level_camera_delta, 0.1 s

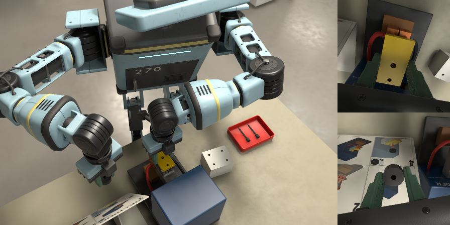R -159 839 429, -1 100 0, 67 1 74, 33. L -3 915 541, 0 100 0, 85 0 52, 43. Base. Camera 1091, 1 79 62, 100 -2 0

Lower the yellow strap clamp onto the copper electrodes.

R500500500500500500491 L500505500500500500492
